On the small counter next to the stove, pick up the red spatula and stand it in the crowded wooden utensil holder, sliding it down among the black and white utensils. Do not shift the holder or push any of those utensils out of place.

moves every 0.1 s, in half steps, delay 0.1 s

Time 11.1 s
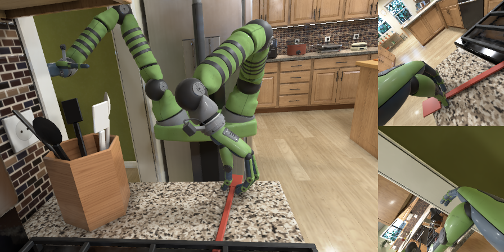C520 R392514454580505441441502420118t515472641i523610644m506610644e418462563 L518590376493600502405492530020t515477647i523441644m506442644e554503456

L504512502
L502512501
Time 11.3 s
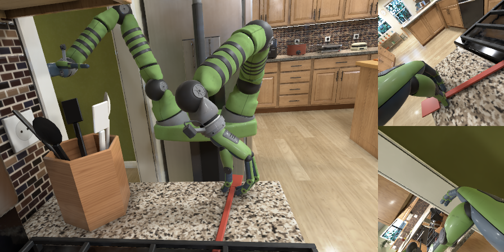C520 R392514454580505441441502420118t515472641i523610644m506610644e418462563 L518591376493600502405492530020t515477647i523442644m506442644e554503456

L501498503
Lt500499500
Lm500499500
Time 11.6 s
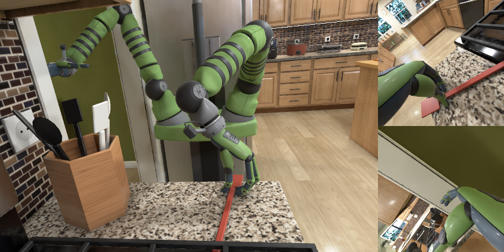C520 R392514454580505441441502420118t515472641i523610644m506610644e418462563 L519591375493600502405493530020t515477647i523443643m506442644e554503456

hold
hold
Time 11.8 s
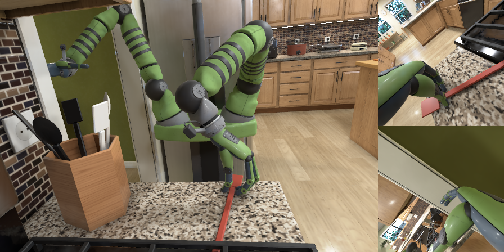C520 R392515454580505441441502420118t515472641i523610644m506610644e418462563 L518591376493600502405492530020t515477647i523442644m506441644e554503456

hold
L502502501
L502504501i501499501
L502508501
L502510501t500498500i500502501m500503500
Lt500496499i500505500m500505500
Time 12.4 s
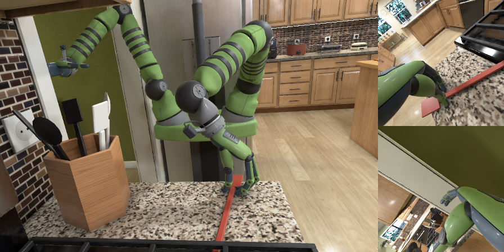C520 R392514454580505441441502420118t515472641i523610644m506610644e418462563 L519591376493600502405493530020t515477647i523443644m506441644e554503456

L501510503
Lt500495500i500505500m500505500
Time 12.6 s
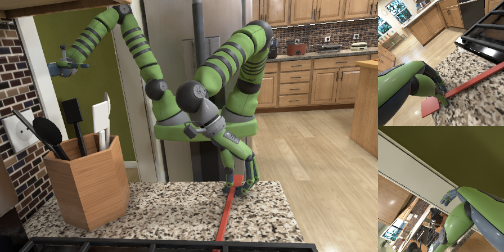C520 R392514454580505441441502420118t515472641i523610644m506610644e418462563 L519591375493600502405493530014t515474646i523445643m506445644e554503455

Lt500499500i500499500m500501500
Lt500493500i499503499m500502499
Lt500487500i499506498m500503498
Lt501484499i499508497m500504498
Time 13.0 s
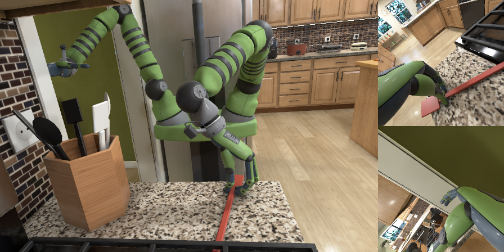C520 R392515454580505441441502420118t515472641i523610644m506610644e418462563 L519591375493600502405493530012t515473646i523446643m506446644e554503455

hold
Lt501485499i498508497m500505498
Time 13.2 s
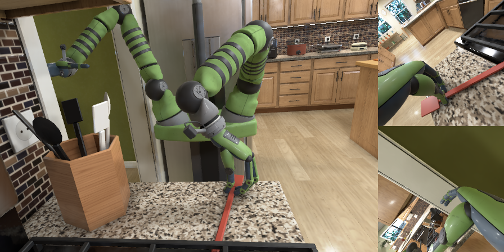C520 R392514454580505441441502420118t515472641i523610644m506610644e418462563 L519591375493600502405493530010t515471646i523447643m506446643e554503455

hold
L501504503
L501502503
L501498503
L501496503
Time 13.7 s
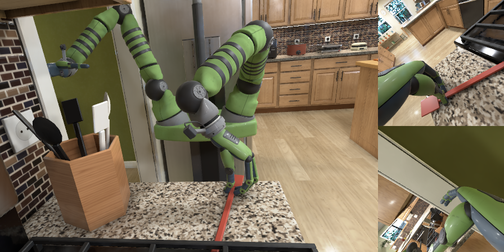C520 R392515454580505441441502420118t515472641i523610644m506610644e418462563 L519591375493600502405492530010t515471646i522446643m507446643e554503455

L501494503
L501492503
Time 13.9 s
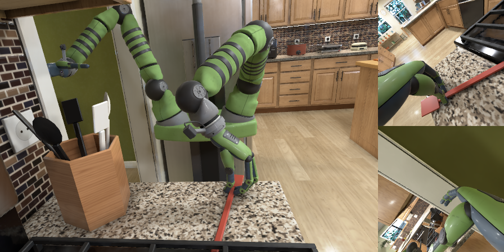C520 R392515454580505441441502420118t515472641i523610644m506610644e418462563 L518591375493600502405492530010t515471646i522446643m507446644e554503455

L501492503
hold
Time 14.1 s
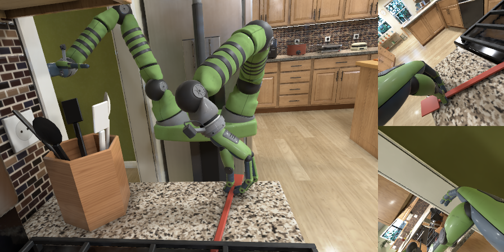C520 R392514454580505441441502420118t515472641i523610644m506610644e418462563 L518591376493600502405492530010t515471646i522447643m507446644e554503456

hold
hold
L503496506
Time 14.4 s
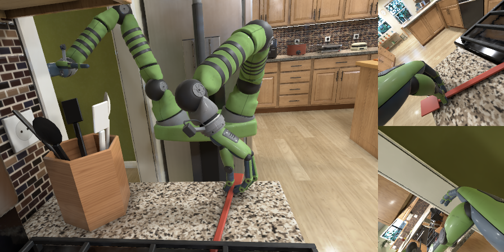C520 R392514454580505441441502420118t515472641i523610644m506610644e418462563 L518590376493600502405492530010t515471646i522447643m507446644e554503456

L504494513
L505490521
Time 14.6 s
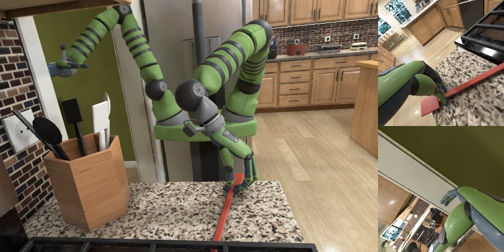C520 R392514454580505441441502420118t515472641i523610644m506610644e418462563 L518590376493600502405492530010t515471646i522447643m507446644e554503456

L505488525
L503480533
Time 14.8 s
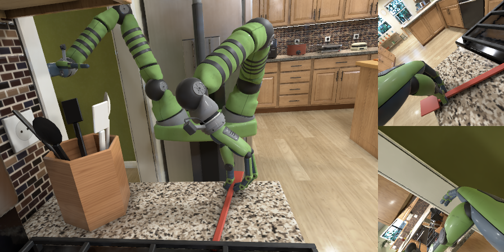C520 R392514454580505441441502420118t515472641i523610644m506610644e418462563 L519590377493600502405492530010t515471646i522447643m507446644e555502457

L503468538501498503500
L501454537502496505500
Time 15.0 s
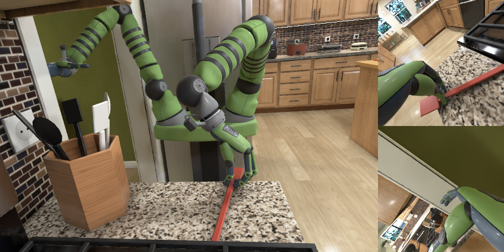C520 R392514454580505441441502420118t515472641i523610644m506610644e418462563 L519588380493600502405492530010t515471646i522447643m507446643e556499458

L500440531504492509500
L494430529508488515500
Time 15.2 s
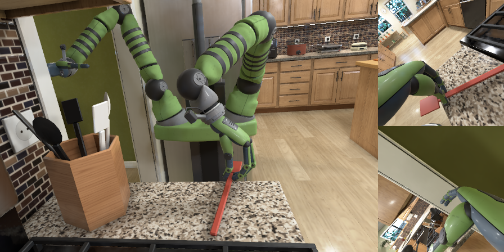C520 R392514454580505441441502420118t515472641i523610644m506610644e418462563 L519584383491600503405491529010t515471646i522447643m507446643e558496460

L489422530512484524500
L487420534514478530500
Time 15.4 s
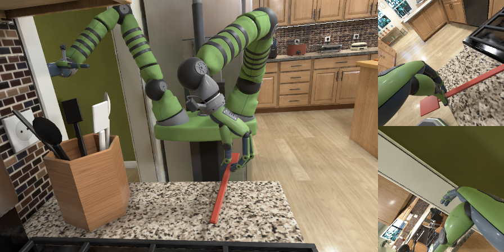C520 R392514454580505441441502420118t515472641i523610644m506610644e418462563 L518578386486599505404486525010t515471646i522447643m507446643e559494462

L483420538516476535500t502486500i499508497
L476424542517474536500
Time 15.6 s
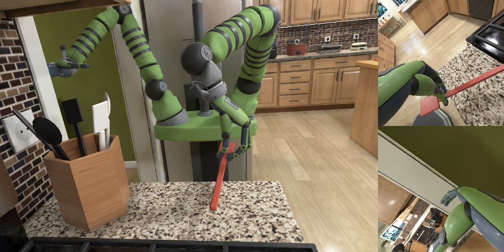C520 R392514454580505441441502420118t515472641i523610644m506610644e418462563 L516573388480598507404479520010t515471646i522447643m507446643e562492463

L473428544519474537500
L467430546518474539500
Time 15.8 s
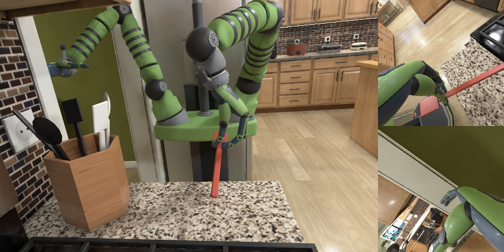C520 R392514454580505441441502420118t515472641i523610644m506610644e418462563 L513565392466594510407465509010t515471647i523446643m507446643e565490465

L465432550518474539500
L461434550518472539500
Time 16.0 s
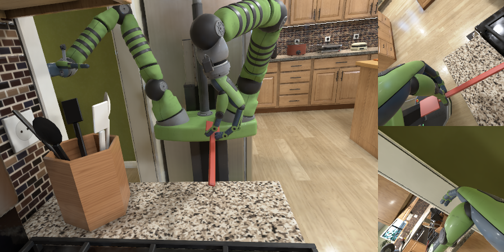C520 R392514454580505441441502420118t515472641i523610644m506610644e418462563 L510559396455589512411455500010t515471647i523446643m507446643e568488466

L457438552519472537500
L453440552519472537500e544494511
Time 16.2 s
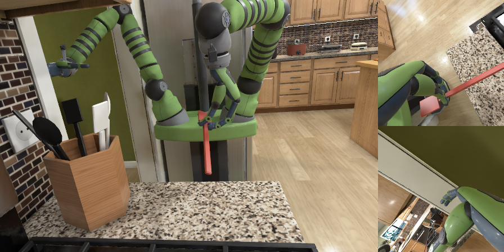C520 R392514454580505441441502420118t515472641i523610644m506610644e418462563 L505553400445582512417445490010t515471647i523446643m507446643e571486468

L450442553517474538500e555502506
L448444552517474538500e563510501
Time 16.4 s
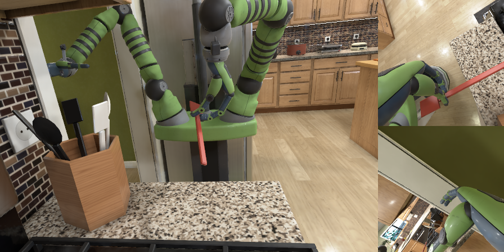C520 R392514454580505441441502420118t515472641i523610644m506610644e418462563 L501548405435575511424438480010t515471647i523446643m507446643e574485470

L447446551518474539500e561514500
L445448550518474539500e560518497
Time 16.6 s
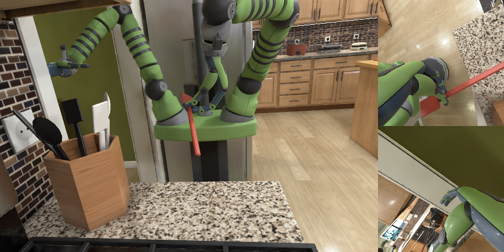C520 R392514454580505441441502420118t515472641i523610644m506610644e418462563 L496543409427567509433431472010t515471647i523446643m507446643e580485470

L443450549518474539500e558520496
L439452548518474539500e556528491
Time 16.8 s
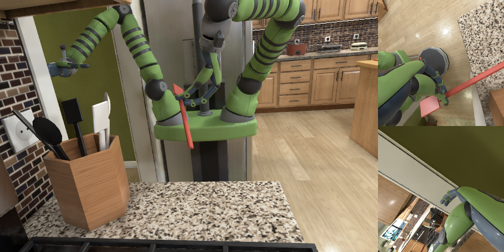C520 R392514454580505441441502420118t515472641i523610644m506610644e418462563 L490538413419558507444426463010t515471647i523446643m507446643e584487470

L439454545518472539500e557538485
L438456542518472539500e556546479
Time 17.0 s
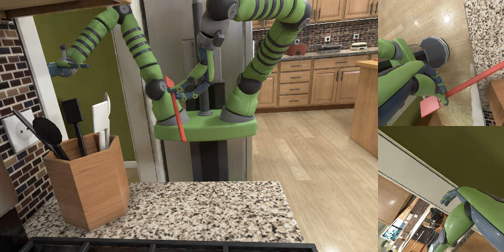C520 R392514454580505441441502420118t515472641i523610644m506610644e418462563 L485533417413549503455423455010t515471647i523446643m507446643e589488470

L438456538517472538500e551548479
L437458535517474538500e543548477
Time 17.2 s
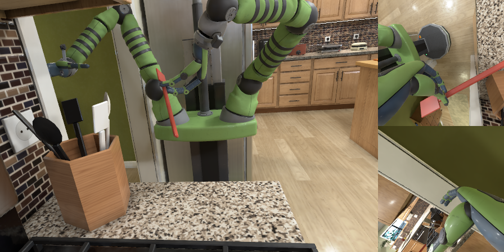C520 R392514454580505441441502420118t515472641i523610644m506610644e418462563 L480530419409542499465421449010t515471647i523446643m507446643e594492468

L437460530517474538500e536552474
L439462527518474539500e532560469
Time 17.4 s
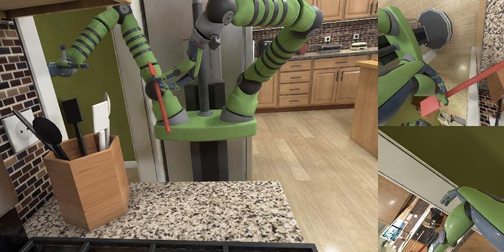C520 R392514454580505441441502420118t515472641i523610644m506610644e418462563 L474526422405532493478421443010t515471647i523446643m507446643e598495466

L439462522517474540500e525566465
L440464516517474540500e517570462
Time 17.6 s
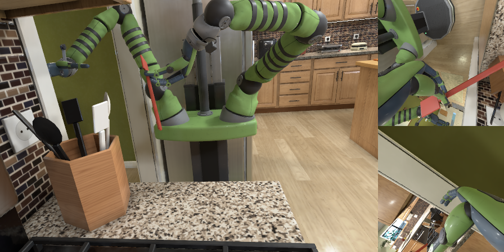C520 R392514454580505441441502420118t515472641i523610644m506610644e418462563 L467522424403519485494423436010t515471647i523446643m507446643e600500464

L441464510516474540500e509572460
L442466504517472538500e501572460
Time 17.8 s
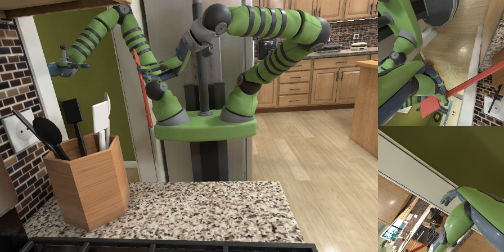C520 R392514454580505441441502420118t515472641i523610644m506610644e418462563 L462518425403509478508427432010t515471647i523446643m507446643e602505461

L445468498517472538500e493570461
L446470495517472538500e487564464
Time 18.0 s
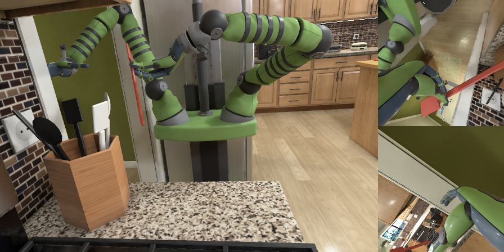C520 R392514454580505441441502420118t515472641i523610644m506610644e418462563 L457515424404500471522432430010t515471647i523446643m507446643e602511458

L449470489517474538500e481556468
L452472484517474538500e479550471
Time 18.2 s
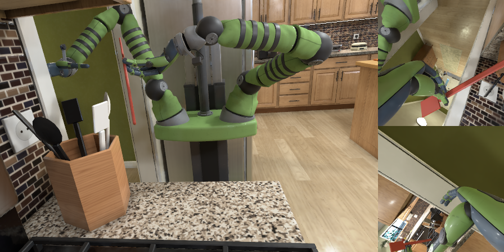C520 R392514454580505441441502420118t515472641i523610644m506610644e418462563 L452512423408491462535438429010t515471647i523446643m507446643e601517454

L455474479518474539500
L458478476517474540500
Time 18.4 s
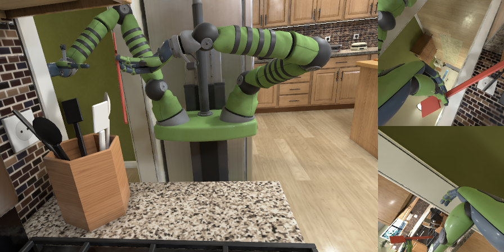C520 R392514454580505441441502420118t515472641i523610644m506610644e418462563 L448509421412484455546446429010t515471647i523446643m507446643e599521452

L462482474517474538500
L469486468514474534500
